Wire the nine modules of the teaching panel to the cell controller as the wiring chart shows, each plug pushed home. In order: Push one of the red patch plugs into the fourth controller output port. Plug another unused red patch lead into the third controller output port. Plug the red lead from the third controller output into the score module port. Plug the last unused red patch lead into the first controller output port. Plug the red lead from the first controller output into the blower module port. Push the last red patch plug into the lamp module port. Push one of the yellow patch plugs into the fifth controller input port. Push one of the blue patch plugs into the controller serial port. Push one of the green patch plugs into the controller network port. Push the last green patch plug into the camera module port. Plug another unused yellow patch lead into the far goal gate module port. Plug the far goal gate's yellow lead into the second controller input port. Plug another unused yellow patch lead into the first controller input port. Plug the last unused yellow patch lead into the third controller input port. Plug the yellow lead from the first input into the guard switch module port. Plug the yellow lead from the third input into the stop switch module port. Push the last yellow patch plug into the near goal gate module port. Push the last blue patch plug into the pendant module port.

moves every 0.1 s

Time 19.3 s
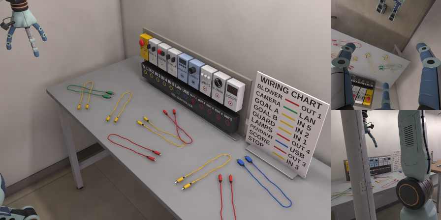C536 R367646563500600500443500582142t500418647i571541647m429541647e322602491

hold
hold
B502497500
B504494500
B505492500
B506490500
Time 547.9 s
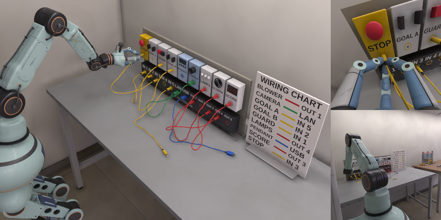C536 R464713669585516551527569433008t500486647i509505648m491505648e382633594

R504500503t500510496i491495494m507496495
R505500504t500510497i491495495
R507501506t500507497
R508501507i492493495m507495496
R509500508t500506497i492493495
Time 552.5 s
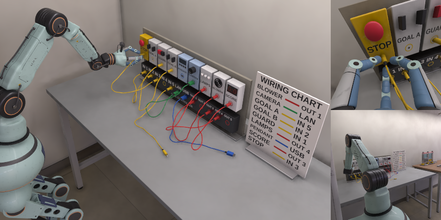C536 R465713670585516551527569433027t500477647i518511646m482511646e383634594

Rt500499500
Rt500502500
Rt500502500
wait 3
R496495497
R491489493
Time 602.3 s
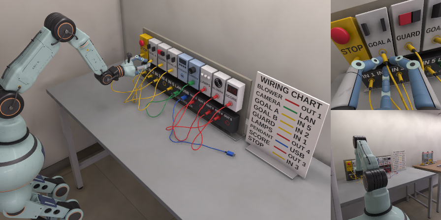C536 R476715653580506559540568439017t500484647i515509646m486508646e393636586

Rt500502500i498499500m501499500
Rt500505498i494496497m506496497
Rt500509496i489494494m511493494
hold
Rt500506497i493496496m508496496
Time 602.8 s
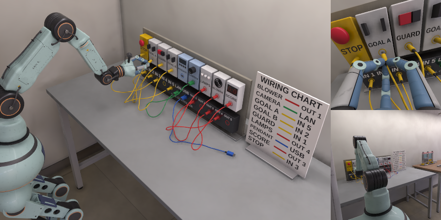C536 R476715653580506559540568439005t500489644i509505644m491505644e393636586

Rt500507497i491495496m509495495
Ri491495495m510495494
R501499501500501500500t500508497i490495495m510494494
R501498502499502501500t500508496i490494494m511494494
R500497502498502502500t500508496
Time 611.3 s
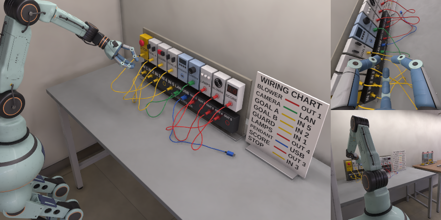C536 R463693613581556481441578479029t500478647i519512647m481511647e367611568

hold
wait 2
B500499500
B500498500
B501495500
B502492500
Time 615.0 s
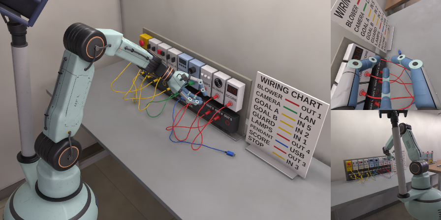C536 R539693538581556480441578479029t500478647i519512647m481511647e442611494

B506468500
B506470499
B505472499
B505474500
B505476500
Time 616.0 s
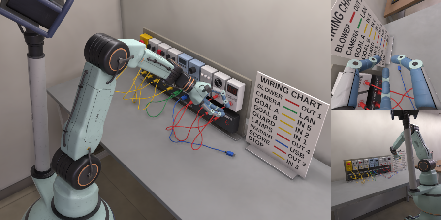C536 R558693518581556480441578479029t500478647i519512647m481511647e461611474

B502490500
B502493500
B501495500
hold
hold
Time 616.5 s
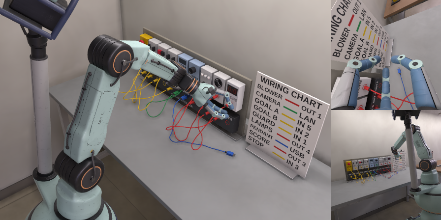C536 R561693516581556480441578479029t500478647i519512647m481511647e464611472

hold
hold
hold
R502504500501502502500
R503509501502504504500
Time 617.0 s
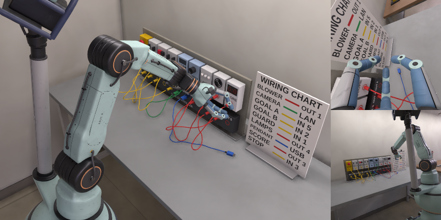C536 R561694516580557479440577481029t500478647i519512647m481511647e464611472

R506514502504506506500
R509519502505508508500
R511522503506509509500
R512524504508510510500
R512524503508511510500
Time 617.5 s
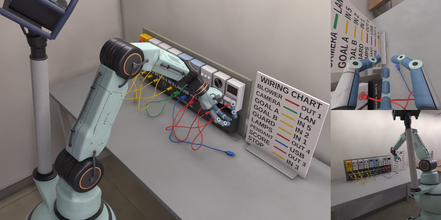C536 R565704517567570475427569498029t500478647i519512647m481511647e472617478

R511524503508511510500
R511524503509510510500
R511524504510510509500
R510524502510510509500
R510525501510509509500
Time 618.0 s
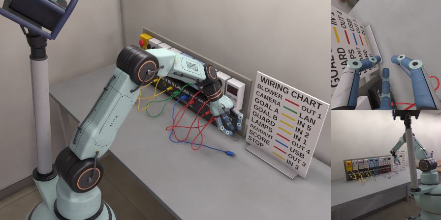C536 R570718519547585476418552525028t500478647i519512647m481511647e482626483

R510526502510509509500
R510528503510508509500
R507533505507505508500
R503539508505503507500
R500536509503501505500
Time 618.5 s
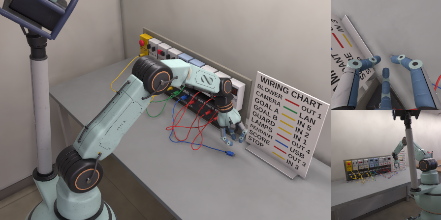C536 R574736522530594484416534541028t500478647i519512647m481511647e493636486

R498530508502500503500
R498521506502500502500
R499515504
R500507501501500501500
R500502500
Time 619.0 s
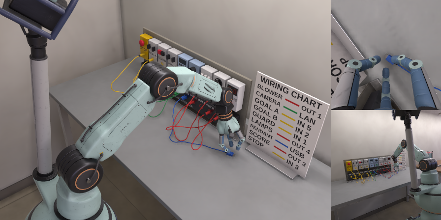C536 R573747524526596487414529543028t500478647i519512647m481511647e497642489

R500500500
hold
hold
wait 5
R498508501500503500500
R496515502500506500500
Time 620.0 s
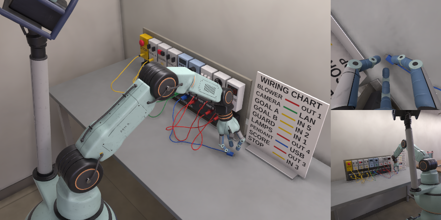C536 R573748525526596487415529544028t500478647i519512647m481511647e497643489

R497516502
R499514501
R500509500
R501507500
hold
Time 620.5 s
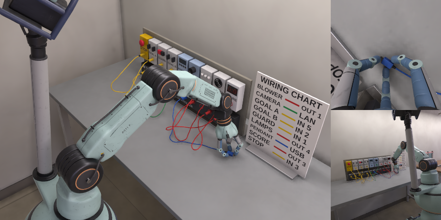C536 R572754525525596486417529547028t500478647i519511646m481511646e498646491

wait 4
Rm499500501
hold
hold
R500502500i501500501
Rt500506499i496498500m504498500
Rt500506500m504498500
Ri496498500m505498500
Rt500504500i496498500m504498500
Rt500502499i498499499m502499499
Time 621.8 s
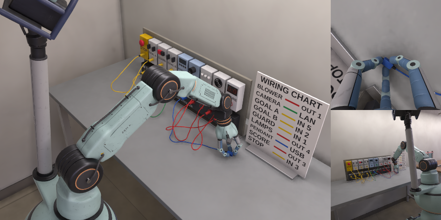C536 R572755525525596486417529547018t500483647i516509647m485508647e498647491

Rt500505497i494497497m506497497
Rt500506497i492496496m508496496
hold
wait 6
R500500499
R499499498
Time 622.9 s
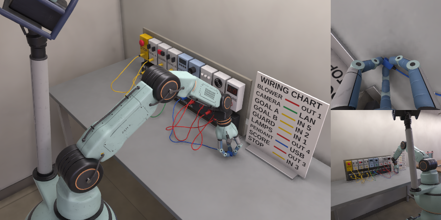C536 R572755525525596486417529547016t500484646i515508646m486508646e498647491

R497498497
R494498494500501500500
R490499490
R487499486500501500500
R484499483500502500500
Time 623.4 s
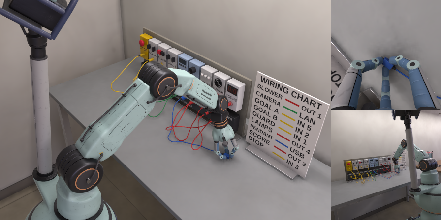C536 R567754520525596485417529548016t500484646i515508646m486508646e496642489

R481500481500502500500
R481500482500502500500
R481500483
R479500483500502501500
R478499485
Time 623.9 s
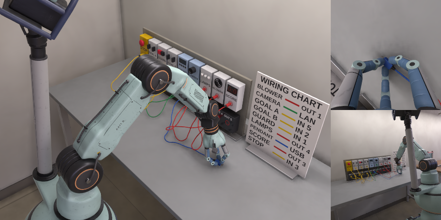C536 R556754510525596485419529551013t500488645i515507646m486506646e491633484

R477499486499502500500
R477499487
R476500487500502500500
R475501487
R476500489500502501500
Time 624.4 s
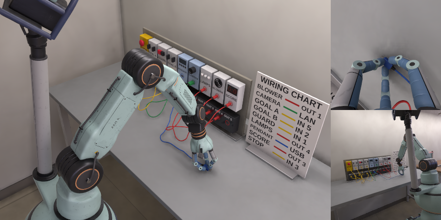C536 R543754503525596484421530554013t500488645i515507646m486506646e485626481

R477500490
R479501491
R483501493500501500500
R487502495500502500500
R491503496
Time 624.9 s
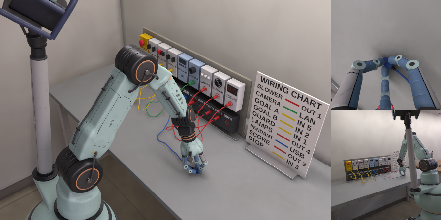C536 R534754499525596484422529556013t500488644i515507646m486506646e481622479

R495503498
R498502499
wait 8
Rt500499500i495499498m505499497
Rt500495501i500502499m500502499
Rt500491503i503504501m496504501
Rt500491503i504504501m496505501
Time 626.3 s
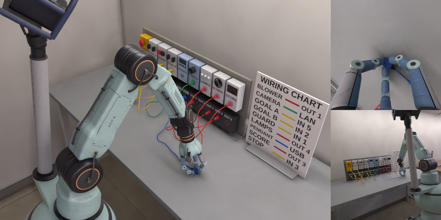C536 R533754499524596483422530556019t500484645i516508646m484508646e480622479

Rt500491503i504504501m496505501
Rt500493502i502502501m498502501
R500500500498502498500
R500499500495504494500t500500499
R499499501492503491500t500502499
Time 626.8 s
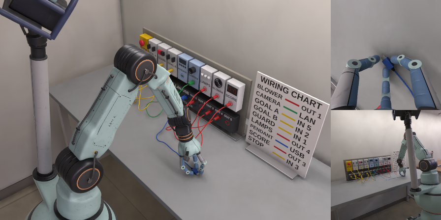C536 R533754498529593478426537557028t500476647i518511647m481511647e480622480

R499500502491501489500t500503499
R498500502490500487500
R498501502489500486500t500502500i499499500m501499500
R498501503490500486500t500503499i495497498m505497498
R498502502490500486500t500506498i491494496m510495496
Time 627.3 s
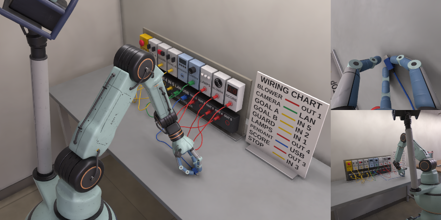C536 R532754499550578462439563548023t500480646i517509646m483509646e478627490

R498502502490500487500t500501500i499500500m501500500
R498502502491500489500t500499501i502501501m498502501
R498503501493500491500i502503501
R498504501495500493500m498502501
hold
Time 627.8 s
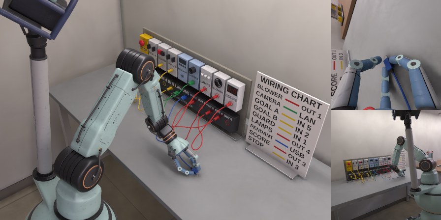C536 R532755500562562452451579538022t500480647i517508646m483508646e478635500

R500503500499500499500i501503501
Ri501504501m498504501
hold
Ri501505501m498505501
Rm498506501
Ri502506502
hold
Ri502507502m498507502
hold
Ri502507502m498507502
Ri502508502m498507502
R500501500500504501500m498508502
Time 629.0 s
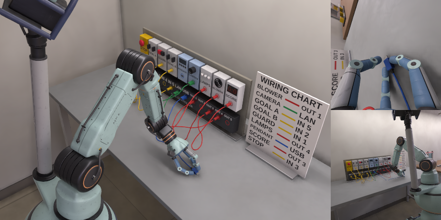C536 R532754500562561451452579538022t500480647i517509646m483509646e478636501

R499500501500509501500
R499501503500512501500i502507502m498507502
R499502503500513501500
R500503502501509500500i502506502
R500505501
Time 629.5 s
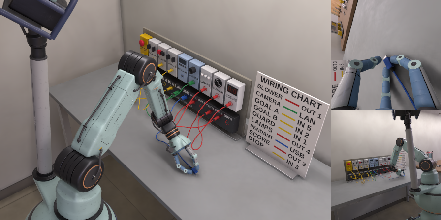C536 R531754500553561441460579546024t500480647i518510647m483510647e479638502

hold
R501504500500500501500m497506502
hold
hold
Ri501508501
Rm496507502
Ri501509501
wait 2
Rt500505500i496502501m502501501
Ri495499500m503499501
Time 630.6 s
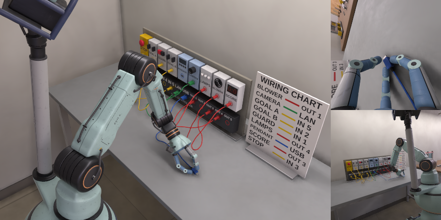C536 R531754500553561441460579546023t500481647i518509647m483509646e479639503

Rt500505500i495499500m504498500
R501503499t500505500i499501500m502500500
Rt500501499i497501499m503500499
Rt500503498i493499497m507498497
Rt500505497i489496495m511496495
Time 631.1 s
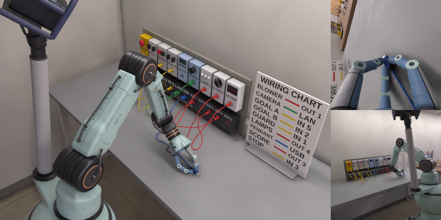C536 R531755500553561441460579546014t500487646i515506646m485506646e480639503

Rt500506497i488496494m512496494
hold
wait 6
Ri488498495
hold
hold
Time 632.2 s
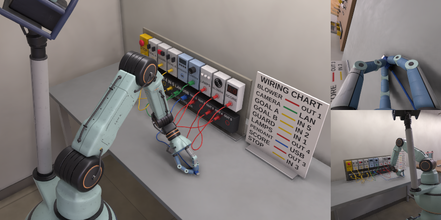C536 R531755500552562441459579546009t500492643i514504646m486505646e480639503

R500498500
R499497500
R499496500
R500496500
R500495500
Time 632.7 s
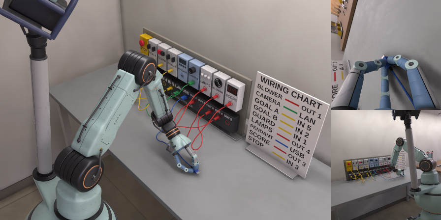C536 R531753500552562441459579546009t500492643i514504646m486505646e479638502

R499494500
R498491500
R498487500
R497484500
R497485500
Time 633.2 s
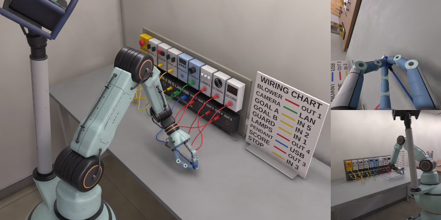C536 R530747500552562441459579546009t500492643i514504646m486505646e477633499

R498491500
hold
hold
hold
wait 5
R499492502500499500500
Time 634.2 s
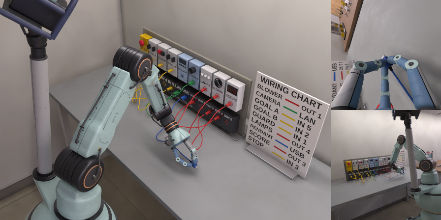C536 R529745500552562441459579546009t500492643i514504646m486505646e476632498

R497484503500497501500
R492480506501493502500
R487478510501490502500
R483478512502487502500
R480479514502484503500i487498495
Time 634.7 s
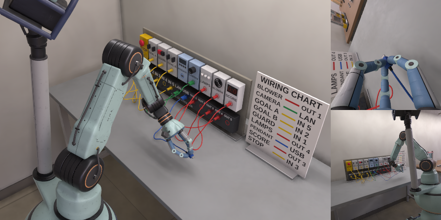C536 R524735505559564451450577541009t500492643i514504646m486505646e468622491

R479481516502484503500t500501500
R480483518503484502500
R482484519503484502500m512498495
R483484522503484502500
R483485523503484502500
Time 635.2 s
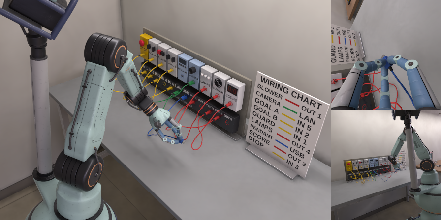C536 R514725516568569474437573527009t500492644i514504646m486505646e458613481

R483487524503484502500
R483487524504483501500
R484486524504483501500
R483485525503483501500
R483485526503484500500
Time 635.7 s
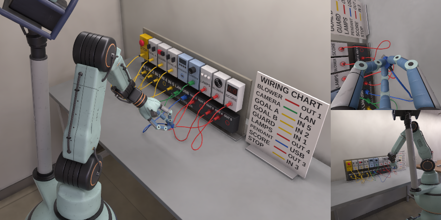C536 R505718530570571500429570510009t500492644i514504646m486505646e452608473

R483485528503484500500
R484486530503484500500
R488488534503484500500
R492489538502484499500
R495491540502485498500
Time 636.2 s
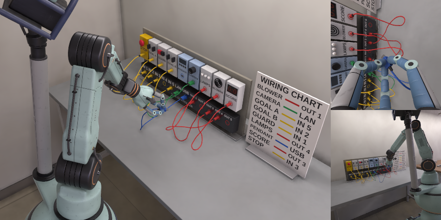C536 R497710549567570524430571491009t500492644i514504646m486505646e450607470

R497492540502486498500
R497493542501486498500
R496494543501486498500
R496495543502486497500
R498496542502487497500
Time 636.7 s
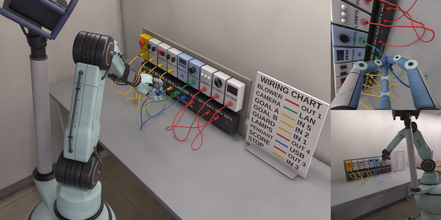C536 R495706572562566542437574475009t500492644i514504646m486505646e451610478

R504499541501487496500
R512503539500489496500i487499494
R519506537499491496500
R523508536499491495500
R525509535499492495500
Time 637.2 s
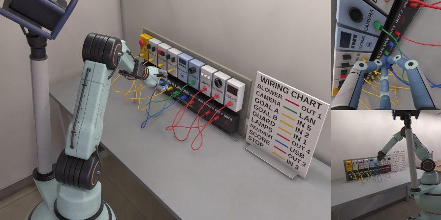C536 R502708594557563553450578463009t500492644i514504646m486505646e455618491

R525508533500493496500
R524506529500495497500
R521503522500497498500m512499495
R517502515
R512501511
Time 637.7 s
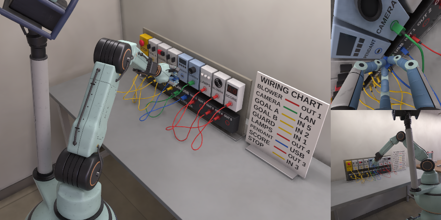C536 R513711608555561557456579458009t500492644i514504646m486505646e460626501

R507500506
hold
hold
hold
hold
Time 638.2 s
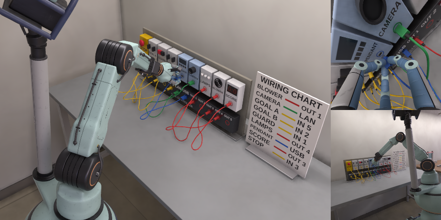C536 R515711610555560557456580458009t500492644i514504646m486505646e461627502

hold
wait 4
R502499502501500499500
R503498503
R504498504501500499500
R503498503
